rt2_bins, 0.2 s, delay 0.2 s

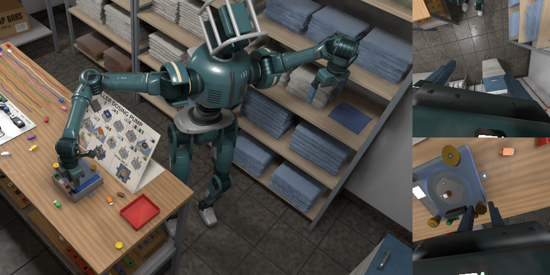R 184 -664 974, 1 -1 -100, 94 33 0, 32. L 397 232 1390, 0 0 -100, 0 100 0, 110. Base. Camera 1124 -670 2206, -59 36 -72, 40 91 12

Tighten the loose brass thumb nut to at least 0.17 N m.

0 128 128 128 128 127 137 228 128 128 128 128 128 128 0 128 128 128
